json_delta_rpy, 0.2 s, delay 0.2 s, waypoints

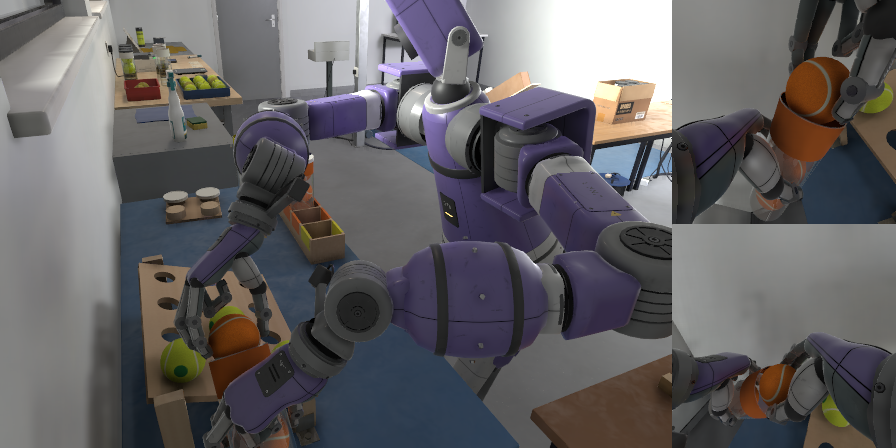R 558 263 276, -5 47 -88, 100 9 0, 57, tips 15 11 125, 24 83 126, 6 83 125, -10 43 56. L 551 341 189, 1 -15 -99, -100 -7 0, 67, tips 15 -6 124, 23 -88 126, 6 -88 125, -10 -43 55. Base. Camera 618 724 668, -35 -81 -46, -92 39 0

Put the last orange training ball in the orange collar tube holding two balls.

{"right": {"position": {"x": -0.1, "y": -0.2, "z": 0.3}, "rotation": {"roll": -0.2, "pitch": -0.3, "yaw": 0.4}, "grip": 0.64, "thumb": {"thumb_x": -0.2, "thumb_y": -2.4, "thumb_z": 0.1}, "index": {"index_x": 0.2, "index_y": 2.2, "index_z": 0.0}, "middle": {"middle_x": 0.0, "middle_y": 3.1, "middle_z": 0.3}, "ring": {"ring_x": 0.0, "ring_y": 0.1, "ring_z": 0.0}}, "left": {"position": {"x": -0.7, "y": -0.4, "z": 0.3}, "rotation": {"roll": -0.4, "pitch": 0.1, "yaw": -0.1}, "grip": 0.54, "thumb": {"thumb_x": 0.7, "thumb_y": -30.0, "thumb_z": -4.0}, "index": {"index_x": -0.7, "index_y": 14.2, "index_z": -0.3}, "middle": {"middle_x": -0.6, "middle_y": 17.1, "middle_z": -2.9}, "ring": {"ring_x": 0.0, "ring_y": 0.0, "ring_z": -0.1}}, "base": {"forward": 0.1, "left": 0.1, "turn_left": 0.0}}
